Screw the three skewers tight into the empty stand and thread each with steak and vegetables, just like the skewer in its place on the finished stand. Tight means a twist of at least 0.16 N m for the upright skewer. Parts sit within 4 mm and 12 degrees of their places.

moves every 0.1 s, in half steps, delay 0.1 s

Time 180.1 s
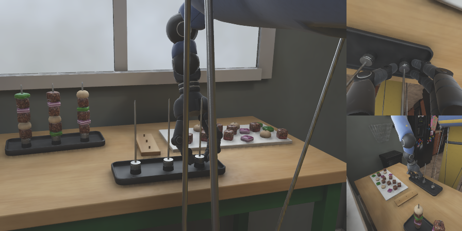C515 R521594493523592470579501561033t500472677i515527678m485527678e572428517

R497496494502434498500t500510500m500495500e435504482
R499498496500464500500t500505500i500494500m500495500e476518492
R502500498500490500500t500499500m500495500e504524499
R502500500502516498500i500499499m500495500e538538505
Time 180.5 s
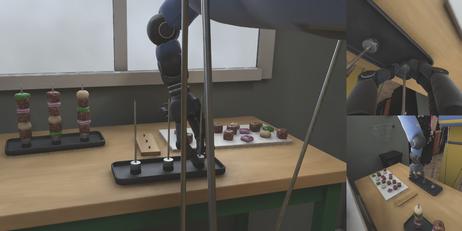C515 R520593493531593478557500582021t500477677i515520679m485521678e565429515

R502500500502538498500t500508497i500494498m500497498
R502500500500566500500t500517494i500489496m500492496
R502498500500592500500t500524490i500483494m500487494
R506498501500608500500i500483493
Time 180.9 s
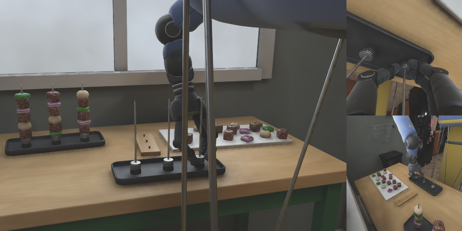C515 R520594493519593467588499547016t500479677i515518678m485517677e584438518

R508498500500612502500
R508496499498612502500
R507496495498612502500
R507496493500612502500i500484494e657554467
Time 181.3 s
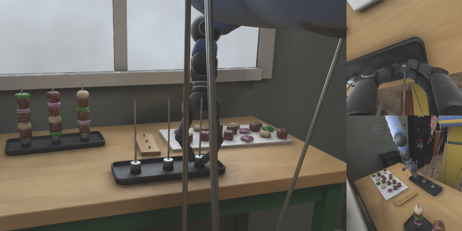C515 R521594493489593464594498466015t500479676i515517677m485517676e619450516

R507496493500612502500e645548461
R506496491499614504500e630546455
R504496489501612504500
R504496489500610502500
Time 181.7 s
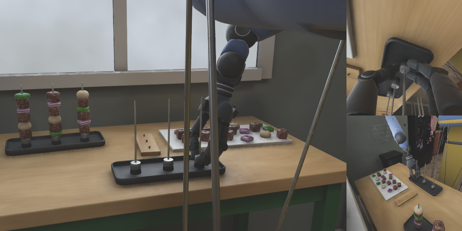C515 R521594493466593485538499407015t500479677i515517677m485517676e645459508

R502496487500606502500
R500496488501598504500e533544469
R498496488503590504500e510540478
R498496488502584502500e489542484
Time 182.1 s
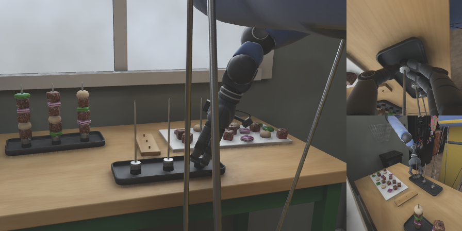C515 R521594493465593512465499406015t500479676i515517677m485517677e651469501

R496496491502576500500e476542490
R496496491502568500500e466542494
R497496493502564500500e458540496
R497496493502562500500e448540495
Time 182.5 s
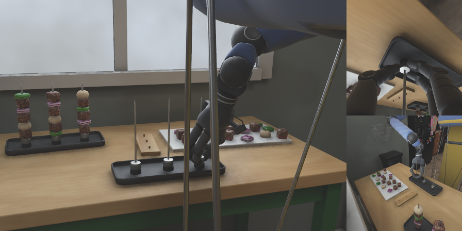C515 R521594493475593528422499437015t500480676i515517677m485518677e644478500

R495496495502558500500e438540495
R495496495502556500500
R493496495502556498500
R493496495502556498500t500515494i500488496m500490496e409530501
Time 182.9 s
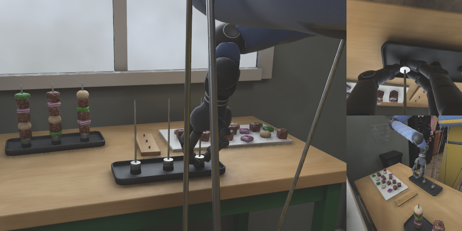C515 R521594492489593536403498474015t500480676i515517678m485518677e631487498

R493496495502554498500t500504499i500497499m500497499e398498519
R493498497501546496500t500499500i500501500m500501500e396468534
R494498499501528496500t500498500i500503500m500502500
Rt500497500i500504500m500503500
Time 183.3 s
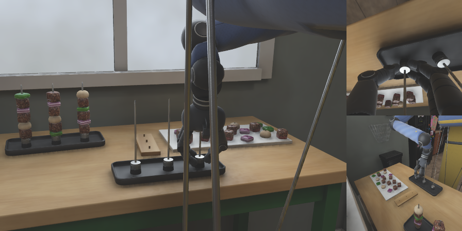C515 R521594493501593537400499506019t500477677i515518677m485519677e615484503

R499498496502502498500t500497499i500506500m500505500
Rt500494499i500509500m500506500
Rt500495500m500505501
Ri500504501m500504501
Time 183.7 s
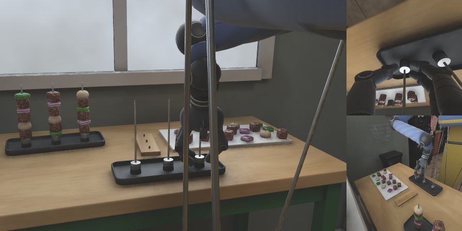C515 R521594492502593538400499507031t500472676i515526678m485525677e613485503

R497496496500486500500e514476512
R501496496500462500500e545464514
R504496499500448500500
R506498497500444502500e588468504
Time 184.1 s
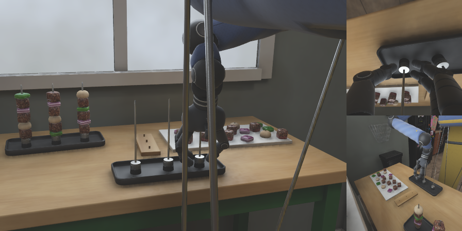C515 R521594492494593538401500483034t500471677i515528678m485527678e620479505

R504496499500444502500
R502494500498444502500
R502496500498440502500
R502496500498438502500e573454500
